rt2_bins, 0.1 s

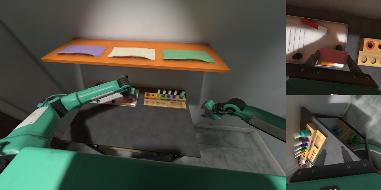R 514 -342 95, 35 35 -87, -62 -61 -50, 50. L 630 166 72, 34 -2 -94, -6 -100 0, 89. Base. Head 6 49. Camera 133 7 669, 65 7 -75, 10 -100 0

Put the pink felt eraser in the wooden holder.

0 128 128 128 128 128 128 138 127 111 128 128 128 128 62 128 128 128 128 128
